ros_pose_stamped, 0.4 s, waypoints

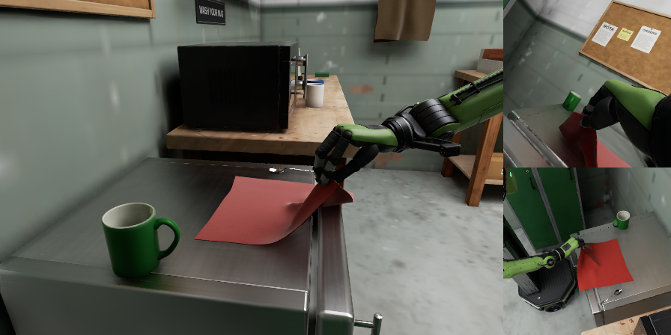R 363 -268 116, 58 28 -76, 71 27 64, 0, tips 15 39 126, 21 53 126, 4 53 127, -13 47 122. Camera 389 282 354, 18 -91 -37, -98 -19 -2
pose: {position: {x: 0.3631, y: -0.2684, z: 0.1156}, orientation: {x: 0.526, y: 0.778, z: 0.297, w: 0.173}}
gripper: {position: 0.0000}
thumb: {thumb_x: 0.0153, thumb_y: 0.0392, thumb_z: 0.1258}
index: {index_x: 0.0210, index_y: 0.0528, index_z: 0.1263}
middle: {middle_x: 0.0044, middle_y: 0.0529, middle_z: 0.1265}
ring: {ring_x: -0.0127, ring_y: 0.0471, ring_z: 0.1219}

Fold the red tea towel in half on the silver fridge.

pose: {position: {x: 0.3923, y: -0.2740, z: 0.1376}, orientation: {x: 0.568, y: 0.772, z: 0.240, w: 0.157}}
thumb: {thumb_x: 0.0156, thumb_y: 0.0546, thumb_z: 0.1210}
index: {index_x: 0.0200, index_y: 0.0410, index_z: 0.1223}
middle: {middle_x: 0.0044, middle_y: 0.0477, middle_z: 0.1237}
ring: {ring_x: -0.0125, ring_y: 0.0469, ring_z: 0.1212}
